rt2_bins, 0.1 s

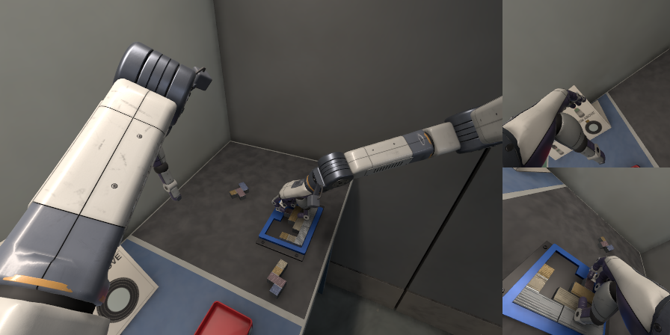R 464 -327 881, -1 -1 -100, 100 -3 -1, 23, tips 17 20 108, 18 73 108, 6 45 63, -10 43 57, -20 38 54. L 625 -21 1190, 0 0 -100, -100 0 0, 96, tips 15 12 123, 21 -106 124, 4 -106 125, -13 -107 122, -28 -104 102. Base. Camera 290 195 1481, 40 -69 -60, -89 -46 -6

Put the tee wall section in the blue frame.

0 128 128 128 128 128 128 232 128 122 131 127 134 131 128 128 128 128 128 128 127 128 128 128 128 128 128 128 128 0 128 128 128 128 128 128 128 128 128 128 128 128 128 128 128 128 128 128
